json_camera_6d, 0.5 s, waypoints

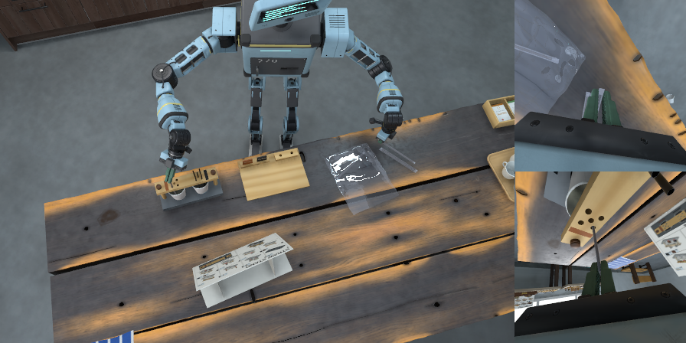R -390 36 1875, -31 86 41, 90 41 -17, 5. L 635 -161 2181, 0 40 92, 63 -71 31, 9. Base. Camera 2741, 0 -40 -92
{"right": {"position": [-0.390, 0.036, 1.875], "rotation": [0.309, -0.312, 0.899, 0.898, 0.406, -0.168], "gripper": 0.005}, "left": {"position": [0.635, -0.161, 2.181], "rotation": [-0.779, -0.575, 0.252, 0.627, -0.714, 0.311], "gripper": 0.009}, "base": [0.000, 0.000, 0.000]}

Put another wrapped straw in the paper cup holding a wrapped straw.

{"right": {"position": [-0.390, 0.047, 1.902], "rotation": [0.309, -0.312, 0.898, 0.899, 0.405, -0.168], "gripper": 0.020}, "left": {"position": [0.635, -0.161, 2.181], "rotation": [-0.779, -0.574, 0.252, 0.627, -0.714, 0.312], "gripper": 0.006}, "base": [0.000, 0.000, 0.000]}
